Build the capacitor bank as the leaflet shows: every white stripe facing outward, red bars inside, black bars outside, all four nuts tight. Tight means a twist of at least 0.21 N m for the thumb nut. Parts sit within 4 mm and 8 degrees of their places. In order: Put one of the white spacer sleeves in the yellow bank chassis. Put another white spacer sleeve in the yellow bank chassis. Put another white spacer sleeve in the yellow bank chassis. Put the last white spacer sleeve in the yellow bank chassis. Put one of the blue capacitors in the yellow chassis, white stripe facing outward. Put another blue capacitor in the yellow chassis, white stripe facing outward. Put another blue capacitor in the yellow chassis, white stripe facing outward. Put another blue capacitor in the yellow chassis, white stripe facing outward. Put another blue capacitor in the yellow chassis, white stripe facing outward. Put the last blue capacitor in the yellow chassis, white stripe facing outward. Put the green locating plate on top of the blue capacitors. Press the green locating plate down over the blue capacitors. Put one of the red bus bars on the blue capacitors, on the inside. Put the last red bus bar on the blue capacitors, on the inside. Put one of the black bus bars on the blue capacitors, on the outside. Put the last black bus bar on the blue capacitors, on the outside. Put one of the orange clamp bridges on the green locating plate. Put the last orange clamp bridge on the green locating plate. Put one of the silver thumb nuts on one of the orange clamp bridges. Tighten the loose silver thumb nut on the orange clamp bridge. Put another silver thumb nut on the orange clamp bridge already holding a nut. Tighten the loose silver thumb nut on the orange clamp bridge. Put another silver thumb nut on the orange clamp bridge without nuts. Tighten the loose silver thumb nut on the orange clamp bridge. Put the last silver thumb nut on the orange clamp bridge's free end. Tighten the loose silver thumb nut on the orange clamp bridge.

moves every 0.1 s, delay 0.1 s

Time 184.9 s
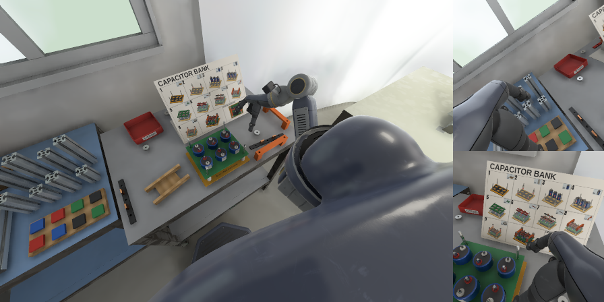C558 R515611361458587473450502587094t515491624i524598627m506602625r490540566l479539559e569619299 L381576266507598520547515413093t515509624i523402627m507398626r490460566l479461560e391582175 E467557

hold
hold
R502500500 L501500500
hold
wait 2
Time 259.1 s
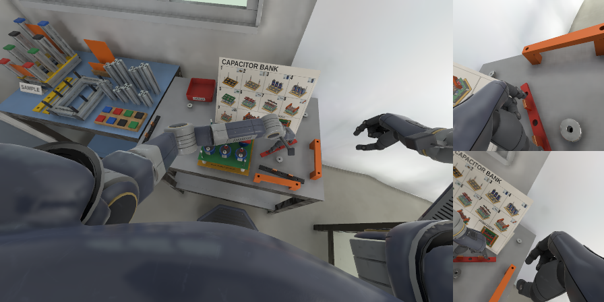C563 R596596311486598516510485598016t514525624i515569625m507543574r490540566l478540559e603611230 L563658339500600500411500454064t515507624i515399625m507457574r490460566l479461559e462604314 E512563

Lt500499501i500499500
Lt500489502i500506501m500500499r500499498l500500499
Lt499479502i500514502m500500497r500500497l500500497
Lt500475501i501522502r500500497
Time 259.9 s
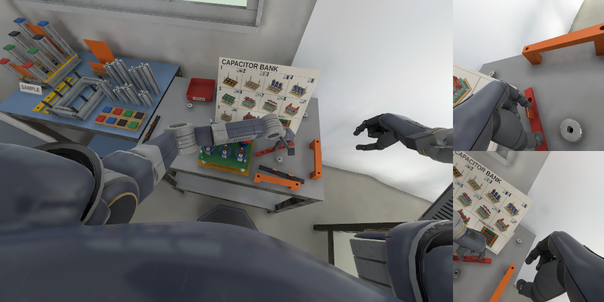C563 R596596311486598516510485598016t514525624i515569625m507543574r490540566l478540559e603611230 L563658339500600500411500454018t516475624i516428627m507457569r490460561l479460555e462604314 E512563

Lt501472492m500500497r500500497l500500498
Lt501481494i502518493m500500497l500500498
Lt500492497i501507497m500500497r500499497l500500498
Lt500491497i500508497l500499498
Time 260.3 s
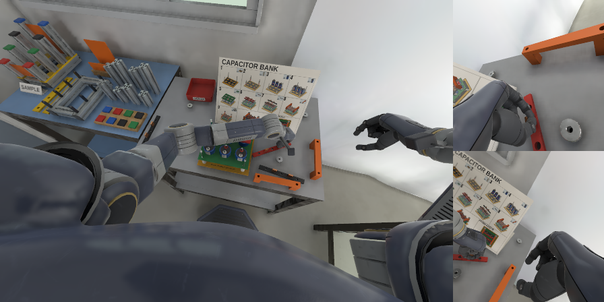C563 R596596311486598516510485598016t514525624i515569625m507543574r490540566l478540559e603611230 L563658339500600500411500454000t517456620i518446621m507457566r490460559l479459553e462604314 E512563

Li501509497
Lt500500501i500502501m500499500r500500501l500500501
Lt498525507i498479506m500500504l500500503
Lt499546505i498457504m499500508r500501505l501502507
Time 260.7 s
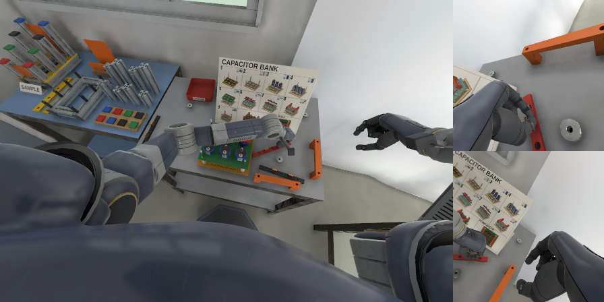C563 R596596311486598516510485598016t514525624i515569625m507543574r490540566l478540559e603611230 L563658339500600500411500454000t516460623i517442624m507456565r490459558l478459553e462604314 E512563

Lt499550501i498453500m499500506l500501504
Lt500535496m500500506
Lm500500504r500500502l500500502
Lr500500502
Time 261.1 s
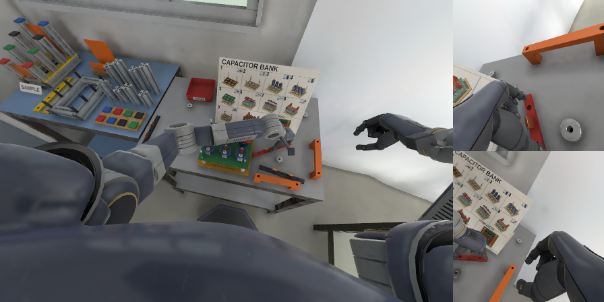C563 R596596311486598516510485598016t514525624i515569625m507543574r490540566l478540559e603611230 L563658339500600500411500454068t515510624i515398625m506457573r490460562l478460557e462604314 E512563

Lr500500502
Lr500500502l500500501
Lr500500502
hold
Ll501501501
L499494499
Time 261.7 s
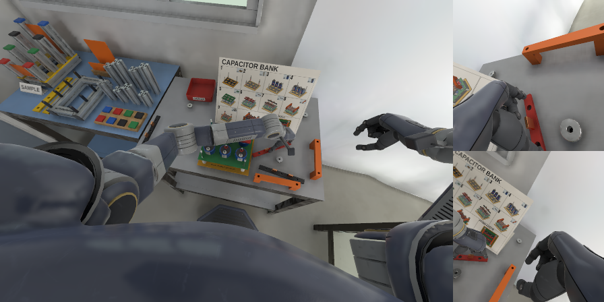C563 R596596311486598516510485598016t514525624i515569625m507543574r490540566l478540559e603611230 L563658339500600500411500454070t515512623i515397625m506457574r490460565l478461559e462604314 E512563

L499487499
L499482500
L499482499
L499487499
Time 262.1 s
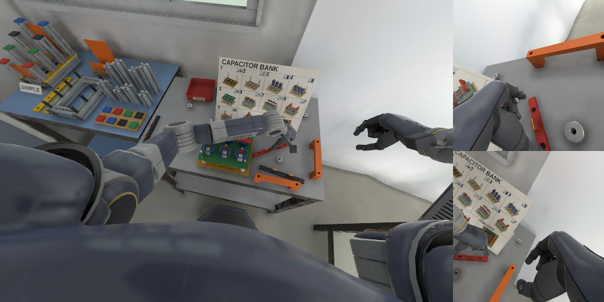C563 R596596311486598516510485598016t514525624i515569625m507543574r490540566l478540559e603611230 L563651339500600500411500454070t515512623i515397625m506457574r490460566l479461560e461602316 E512563

hold
hold
hold
L491499498500503500500
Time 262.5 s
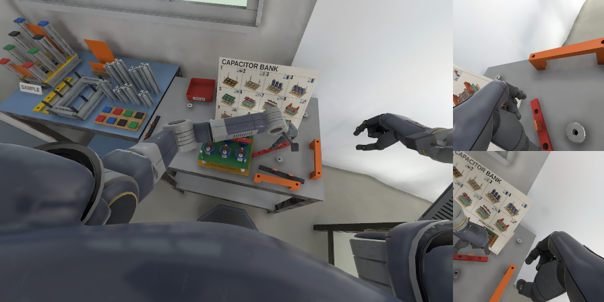C563 R596596311486598516510485598016t514525624i515569625m507543574r490540566l478540559e603611230 L563650339500600500411500454070t515512623i515397625m506457574r490460566l479461560e461602316 E512563

L482499496500507500500
L478499497500508500500
L479500497500508500500
L486500498500505500500
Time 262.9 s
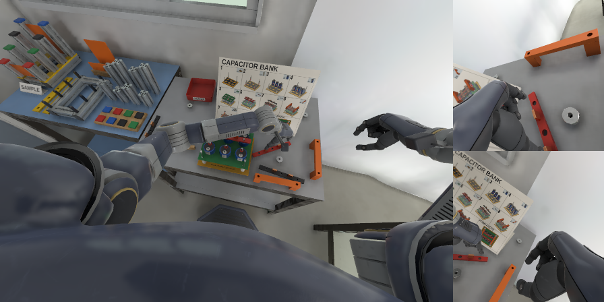C563 R596596311486598516510485598016t514525624i515569625m507543574r490540566l478540559e603611230 L555650338500600500407500464070t515512623i515397625m506457574r490460566l479461560e453604315 E512563

hold
hold
hold
L499507500e500499501
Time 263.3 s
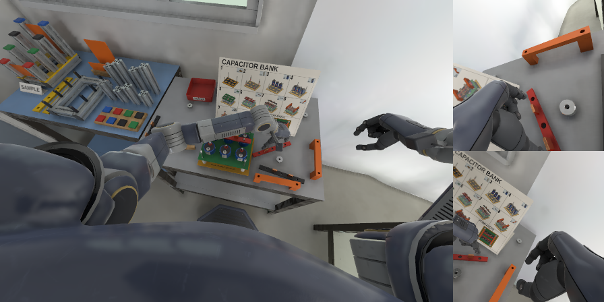C563 R596596311486598516510485598016t514525624i515569625m507543574r490540566l478540559e603611230 L554650338500600500406500465070t515512623i515397625m506457574r490460566l479461560e452604315 E512563

L498515500
L498518500
L499516499
L499509499
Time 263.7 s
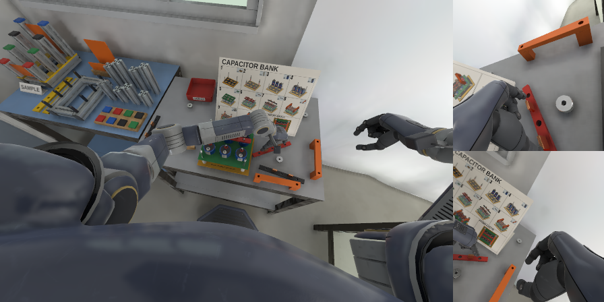C563 R596596311486598516510485598016t514525624i515569625m507543574r490540566l478540559e603611230 L554658338500600500406500465070t515512623i515397625m506457574r490460566l479461560e453606314 E512563

hold
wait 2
L499499500t500496501i500505501
hold
Lt500494501i500504500
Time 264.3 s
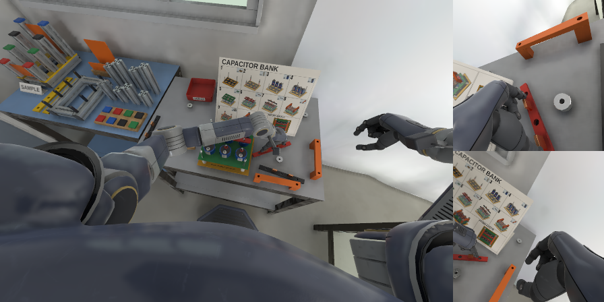C563 R596596311486598516510485598016t514525624i515569625m507543574r490540566l478540559e603611230 L554658338500600500406500465066t515510624i515401626m506457574r490460566l479461560e452606313 E512563

Lt500495501i500496499
Lt500489502i500504501m500500499l500500499
Lt500481503i501514502m500500497r500500497l500500497
L499499499t500476503i501524503
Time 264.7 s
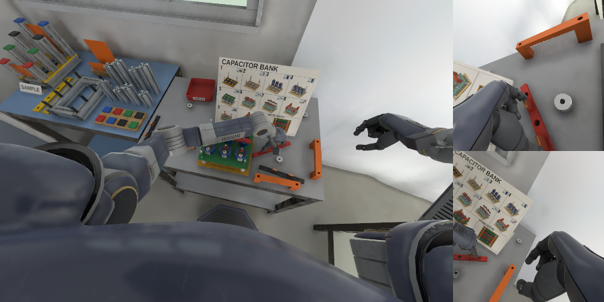C563 R596596311486598516510485598016t514525624i515569625m507543574r490540566l478540559e603611230 L554658338500600500406500465061t515505625i515401626m506457574r490460566l479461559e452606313 E512563

Lm500500497r500500497l501500497
Lt501476501i501524502m500500497r500500497l501499497
Lm500500497r500500497
Lm500500497r500500497l500500498
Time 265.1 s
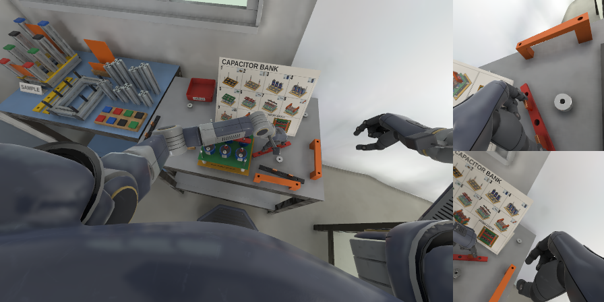C563 R596596311486598516510485598016t514525624i515569625m507543574r490540566l478540559e603611230 L554658338500600500406500465059t515504625i515404626m506457569r491460561l479460555e452606313 E512563

Li501522502m500500497r500500497l500500498
hold
Lm500500497r499499498l500499498
hold
L499493499t500476502m500500497
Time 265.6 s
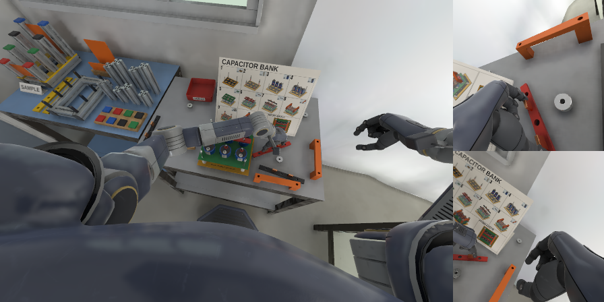C563 R596596311486598516510485598016t514525624i515569625m507543574r490540566l478540559e603611230 L554658338500600500406500465059t515504624i515404626m506456566r490460558l479460553e452606313 E512563

L499483499m500499498r500499499l500499499
L499470499
L498457498e500484513
L499449499r500498499l500499499
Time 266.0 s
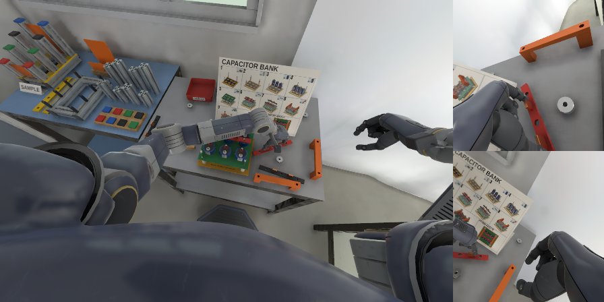C563 R596596311486598516510485598016t514525624i515569625m507543574r490540566l478540559e603611230 L554646337500600500406500465060t515505625i515404627m506456563r490459557l478459551e452603316 E512563

L500447500
L496447499500502501500
L487448497500504501500e495479514
L473462496500508500500e480487508
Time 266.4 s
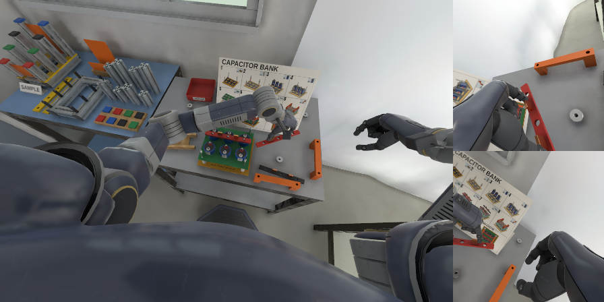C563 R596596311486598516510485598016t514525624i515569625m507543574r490540566l478540559e603611230 L552627337499600500406500467060t515505625i515404627m506456563r490457556l478458551e452594322 E512563

L457483494500512500500e465501498
L448500493499514500500e456512489
L447509492499515500500e456515484
L448511492500516500500e457514480
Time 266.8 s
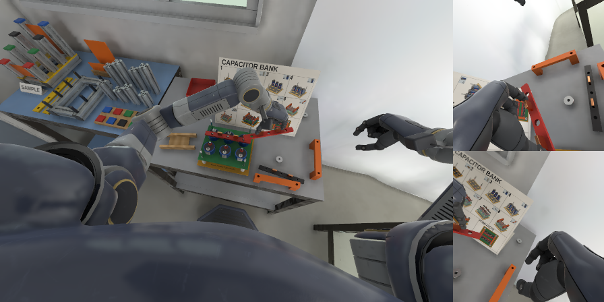C563 R596596311486598516510485598016t514525624i515569625m507543574r490540566l478540559e603611230 L535621335500600500401500484060t515505625i515404627m506456563r490457556l478458551e435597319 E512563

L447511491500516500500e460513477
L447511491499515501500t502476502e462512474
L447511490499515501500e466510473
L453509491499514500500e471507475
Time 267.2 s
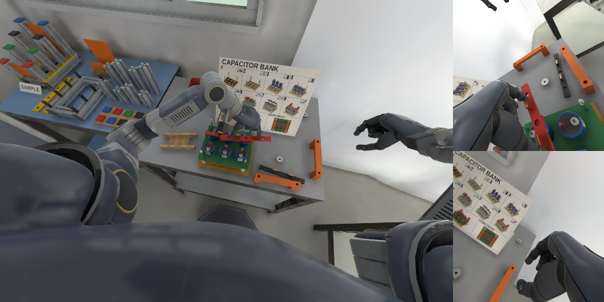C563 R596596311486598516510485598016t514525624i515569625m507543574r490540566l478540559e603611230 L512626331500600501400500507059t515504625i515404627m506456563r490457556l478458551e418602307 E512563

L462508493499511500500e479504480
L476505496499507501500e487502488
L489502497e495500496
Le498500500
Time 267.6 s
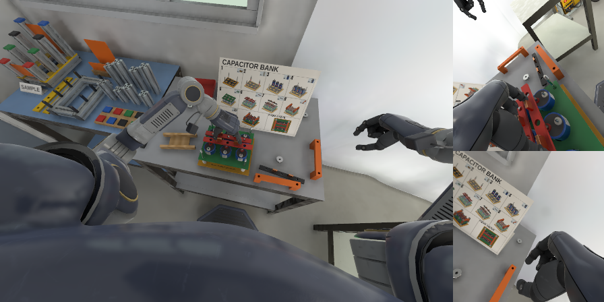C563 R597596311486598516510485598016t514525624i515569625m507543574r490540566l478540559e603611230 L499629329500600500402500521060t516505625i515404627m506456563r490457556l478458551e412604301 E512563

hold
hold
L499499500
hold
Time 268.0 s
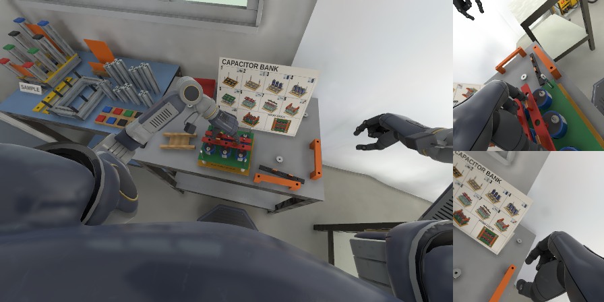C563 R596596311486598516510485598016t514525624i515569625m507543574r490540566l478540559e603611230 L498629329499600500402499521059t516504625i515404627m506456563r490457556l478458551e412604301 E512563

L499501499
L499503499501501499500
L499504499501501498500
L499505499
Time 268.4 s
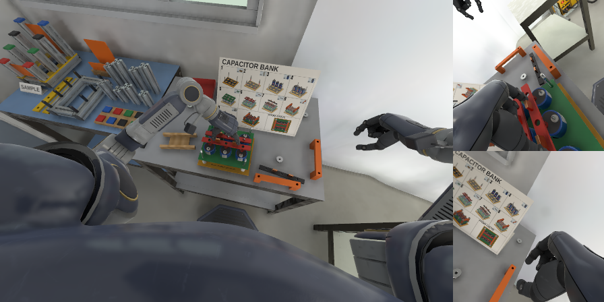C563 R596596311486598516510485598016t514525624i515569625m507543574r490540566l478540559e603611230 L498630329500600500402500521059t516504625i515404627m506456563r490457556l478458551e412605300 E512563

L499505499
L499505500
L499504500
L499504499
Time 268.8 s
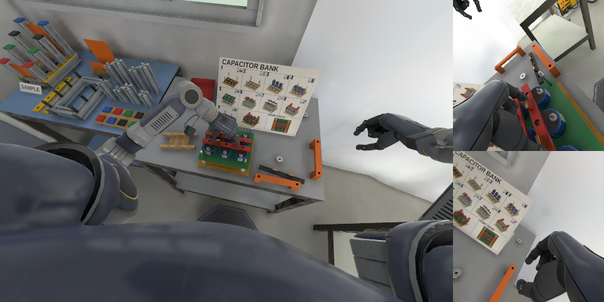C563 R596596311486598516510485598016t514525624i515569625m507543574r490540566l478540559e603611230 L498632329501600501402501522060t516505625i515404627m506456563r490457556l478458551e412606298 E512563

L499504499
L499504499
L499504499
hold
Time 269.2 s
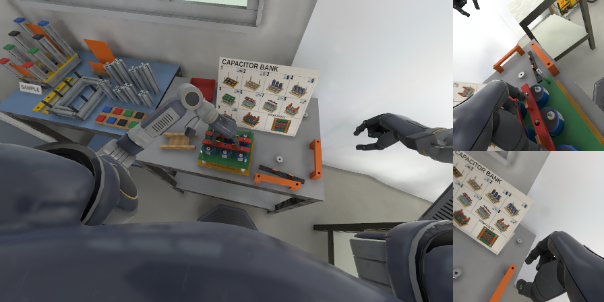C563 R596596311486598516510485598016t514525624i515569625m507543574r490540566l478540559e603611230 L498634329501600500402501522060t516505625i515404627m506456563r490457556l478458551e412607297 E512563

L499499499
hold
hold
hold
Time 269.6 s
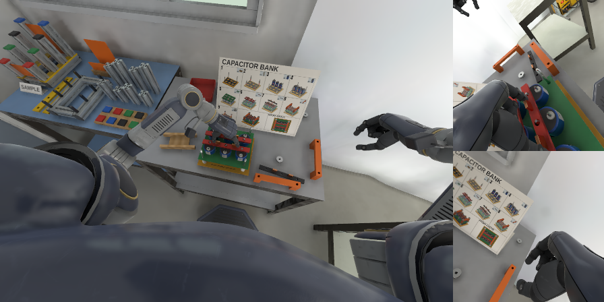C563 R596596311486598516510485598016t514525624i515569625m507543574r490540566l478540559e603611230 L498634329501600500402501522060t516505625i515404627m506456563r490457556l478458551e412607297 E512563

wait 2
Lt500477502
L500500499t500489502i500510502
Lt500501500i500499500
Lt500501500i500499500
Lt500502500i500498500
Lt500502500i500498500
hold
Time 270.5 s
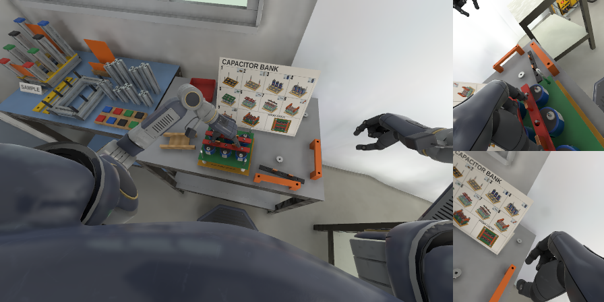C563 R596596311486598516510485598016t514525624i515569625m507543574r490540566l478540559e603611230 L498634329501600500402501521065t516509624i515401626m506456563r490457556l478458551e412607297 E512563

Lt500501500i500498500
Li500499500
hold
Li500499500m500501504r500502503l500501501
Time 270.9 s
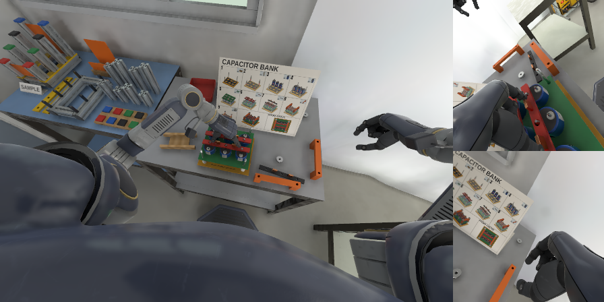C563 R596596311486598516510485598016t514525624i515569625m507543574r490540566l478540559e603611230 L498634329501600500402501521067t516510624i515400626m506456563r490457556l478458551e412607297 E512563

Lt500501500i500497499m500501507r500502506l501502505
Lm500502507r500502506l500502504
Li500497499m500500506r500500503l501502506
Li500497499m500500504r500500502
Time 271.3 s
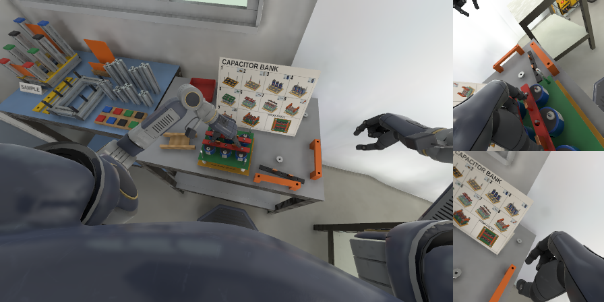C563 R596596311486598516510485598016t514525624i515569625m507543574r490540566l478540559e603611230 L498634329501600500402501521067t516510624i515399625m506457572r490460562l478461557e412607297 E512563

Li500497499m500499503r500500502l501501504
Li500497499
L499491499t499500500r500500502
L500478498r500500502
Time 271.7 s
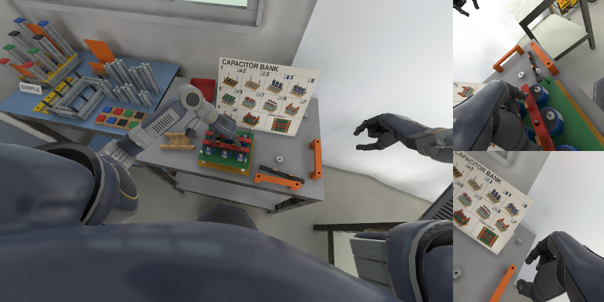C563 R596596311486598516510485598016t514525624i515569625m507543574r490540566l478540559e603611230 L498633329501600500402501521069t516511624i515397625m506456574r490460564l479461559e412606298 E512563

L511474494500501500500
L528480488500502500500
L541488483500503500500
L546493481500503500500e530491526
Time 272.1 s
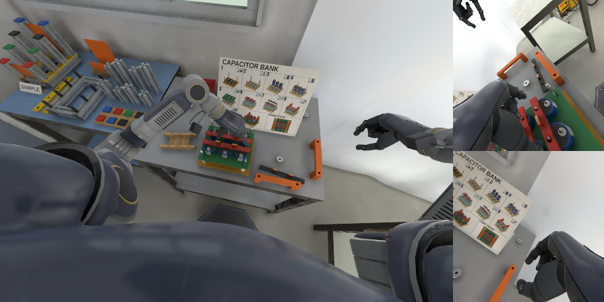C563 R597596311486598516510485598016t514525624i515569625m507543574r490540566l478540559e603611230 L509624325501600500403501524069t515511624i515397625m506456574r490460565l479461560e419603307 E512563

L548498480500503500500e533492524
L549504480500503500500e537495520
L547513480500503500500e538500513
L544522480e535504506
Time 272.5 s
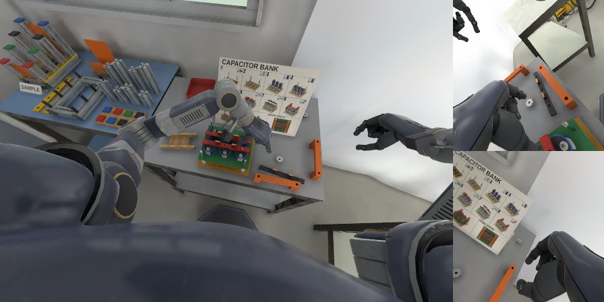C563 R596596311486598516510485598016t514525624i515569625m507543574r490540566l478540559e603611230 L530626317500600500404500529069t515511624i515397625m506456574r490460566l479461560e434600316 E512563

L541528481500502499500e532507501
L538531484500503499500e531507498
L536533485e531507497
L536533485501502499500e531506496
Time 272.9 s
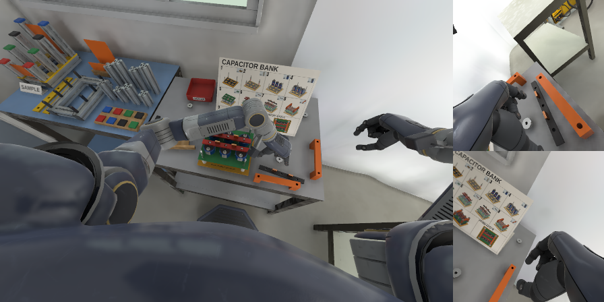C563 R596596311486598516510485598016t514525624i515569625m507543574r490540566l478540559e603611230 L550641309499600500405500532069t515511624i515397625m506456574r490460566l479461560e448602317 E512563

L532529486501502499500
L526523489
L515515493500501499500
L505506497
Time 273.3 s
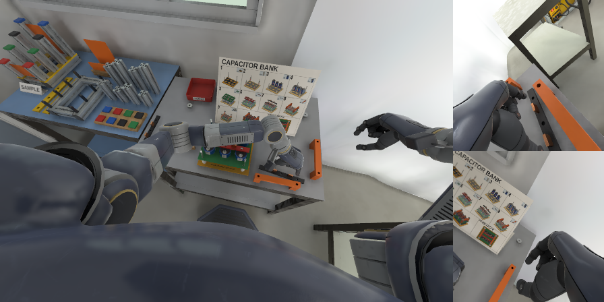C563 R596596311486598516510485598016t514525624i515569625m507543574r490540566l478540559e603611231 L559650305500600500406500534069t515511624i515397625m506456574r490460566l479461560e459604315 E512563

hold
hold
L498501500
L499508500
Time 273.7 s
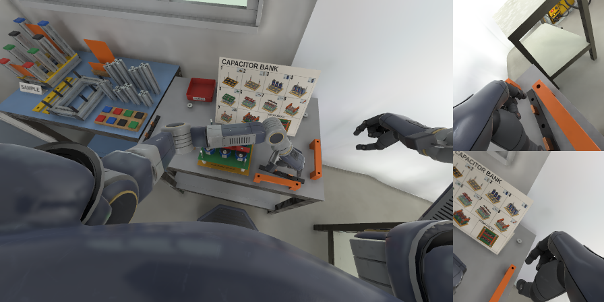C563 R596595311486598516510485598016t514525624i515569625m507543574r490540566l478540559e603611230 L560650305500600500406500534069t515511624i515397625m506456574r490460566l479461560e459604315 E512563

L499515501
L499517500
L499515500
L499509499
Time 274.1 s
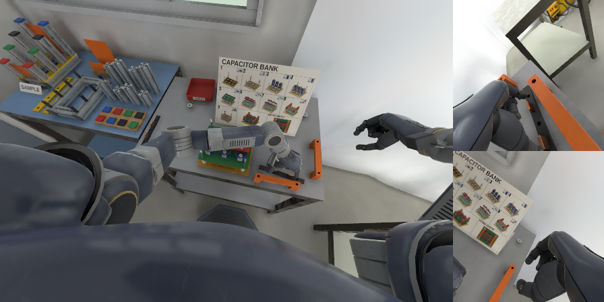C563 R596596311486598516510485598016t514525624i515569625m507543574r490540566l478540559e603611230 L560657306500600500406500534069t515511624i515397625m506456574r490460566l479461560e459606313 E512563

hold
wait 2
Lt500496501i500505501
Li500505501
Lt500493500i500504500
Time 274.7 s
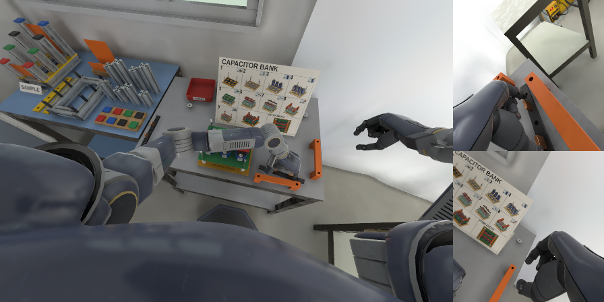C563 R596596311486598516510485598016t514525624i515569625m507543574r490540566l478540559e603611231 L560657306500600500406500534065t515509624i515401626m506456574r490460566l479461560e459606312 E512563

Lt500498500i500496499
Lt500490502i500504501m500500499r500500499l500499499
Lt500481503i500515502m500500497r500500497l500500498
Lt501475503i501523503l501500497
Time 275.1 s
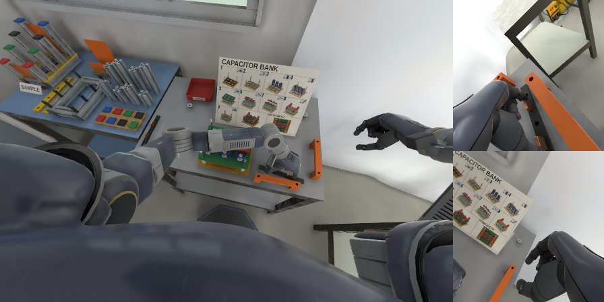C563 R596595311486598516510485598016t514525624i515569625m507543574r490540566l478540559e603611230 L560657306500600500406500534061t515505624i515402626m506456573r490460565l479461559e459607312 E512563

Lm500500497r500500497l501500497
Lt501475502i501522502m500500497r500500497
Lm500500497l500500497
Lm500500497r500500497
